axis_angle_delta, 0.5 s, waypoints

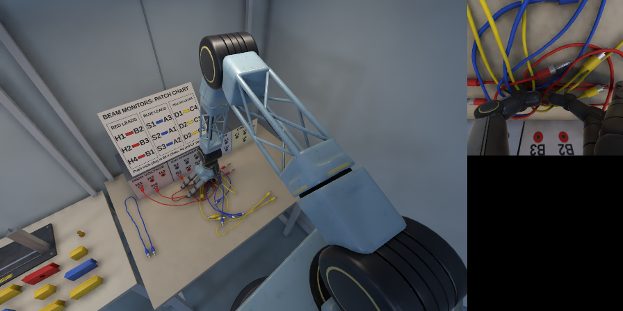R 739 -88 15, 22 2 -98, 6 100 3, 11, tips 0 -18 157, 30 125 157, 0 16 160, -30 125 157. Camera 142 217 952, 51 -42 -75, -64 -77 0

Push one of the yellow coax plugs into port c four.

position: 0.0 0.0 -0.1; rotation: 0.99 0.01 -0.13 0.1; gripper: 1.1; thumb: 0.0 0.0 0.0; index: 0.0 0.0 0.0; middle: 0.0 0.0 0.0; ring: 0.0 0.1 0.0
